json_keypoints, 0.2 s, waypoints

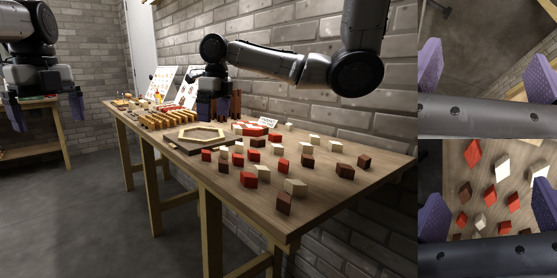R 360 -244 136, 5 3 -100, 5 -100 -3, 94. L 517 106 178, 0 0 -100, 0 -100 0, 94. Base. Camera 0 294 274, 55 -78 -31, -82 -57 -3
{"right": {"points": [354.6, -248.3, 255.4, 357.3, -187.3, 137.5, 362.8, -301.1, 133.7]}, "left": {"points": [517.0, 106.0, 298.1, 516.9, 49.1, 178.0, 516.8, 163.1, 178.1]}, "base": [0.0, 0.0, 0.000]}

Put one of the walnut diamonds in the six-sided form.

{"right": {"points": [333.5, -228.4, 229.7, 333.7, -169.7, 110.5, 340.3, -283.5, 109.0]}, "left": {"points": [516.8, 105.9, 298.1, 516.8, 49.0, 178.1, 516.7, 163.0, 178.2]}}
